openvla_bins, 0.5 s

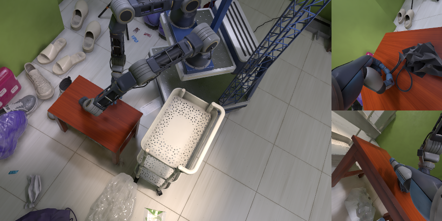R -294 -89 1647, -13 67 73, -11 72 -69, 26, tips 46 87 62, 23 122 80, 3 129 86, -15 122 82. L -450 -23 1576, -16 40 90, 67 71 -20, 0, tips 15 -32 91, 16 -43 92, 5 -37 54, -8 -36 48. Camera 1842, 16 -40 -90

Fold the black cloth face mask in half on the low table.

88 117 112 159 125 138 82 128 128 128 128 128 128 128 128 128 128 128 128 128 128 128 128 128 128 0 128 128 128 128 128 128 128 128 128 128 128 128
